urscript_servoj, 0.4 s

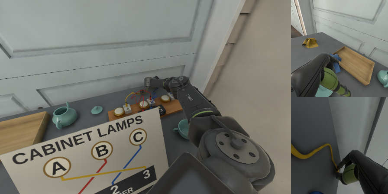R joints 80 44 -112 41 -144 54 -136, 596 -640 12, -24 -71 -66, 91 -40 10, 0, tips 12 35 124, 16 56 127, 6 44 66, -9 40 58, -21 40 53. L joints 83 95 -73 117 75 -48 83, 478 400 225, 43 -55 -72, -77 -63 2, 64, tips 15 7 124, 15 -100 125, 6 -43 74, -10 -40 66, -21 -39 59. Torso joints 346. Base. Head -40 40. Camera 85 -52 524, 59 -49 -64, -64 -77 0
servoj([1.4008, 0.7666, -1.9625, 0.7178, -2.5055, 0.9501, -2.3783]) # right
rq_move(255) # right
set_thumb([0.012, 0.035, 0.124]) # right
set_index([0.016, 0.056, 0.127]) # right
set_middle([0.006, 0.044, 0.066]) # right
set_ring([-0.009, 0.040, 0.058]) # right
set_little([-0.021, 0.040, 0.053]) # right
servoj([1.4491, 1.6637, -1.2725, 2.0393, 1.3113, -0.8299, 1.4573]) # left
rq_move(84) # left
set_thumb([0.015, 0.007, 0.124]) # left
set_index([0.015, -0.100, 0.125]) # left
set_middle([0.006, -0.043, 0.074]) # left
set_ring([-0.010, -0.040, 0.066]) # left
set_little([-0.021, -0.039, 0.059]) # left
set_torso([0.346])
set_base([0.000, 0.000, 0.0000])
set_head([-0.6983, 0.6991])

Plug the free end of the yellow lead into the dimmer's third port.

servoj([1.4381, 0.7938, -1.9607, 0.7591, -2.4900, 0.9722, -2.4122]) # right
rq_move(254) # right
set_thumb([0.016, 0.047, 0.120]) # right
set_index([0.019, 0.041, 0.121]) # right
set_middle([0.006, 0.045, 0.063]) # right
set_ring([-0.010, 0.042, 0.056]) # right
set_little([-0.021, 0.041, 0.051]) # right
servoj([1.4494, 1.6647, -1.2723, 2.0393, 1.3128, -0.8297, 1.4560]) # left
rq_move(85) # left
set_thumb([0.014, 0.008, 0.124]) # left
set_index([0.015, -0.101, 0.125]) # left
set_base([0.000, 0.000, -0.0001])
